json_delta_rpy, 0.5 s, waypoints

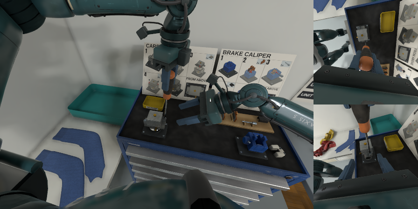R 431 13 127, -3 83 -55, 100 4 0, 66. L 446 70 236, -1 4 -100, 94 -34 -2, 29. Base. Head 15 44. Camera 108 20 474, 70 18 -70, 25 -97 0

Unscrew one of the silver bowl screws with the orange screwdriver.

{"right": {"position": {"x": 0.8, "y": 0.1, "z": -0.3}}, "left": {"position": {"x": -0.2, "y": -0.7, "z": 10.8}, "rotation": {"roll": 0.1, "pitch": 0.2, "yaw": -30.3}, "grip": 0.00}, "base": {"forward": -0.1, "left": -0.1, "turn_left": 0.0}}
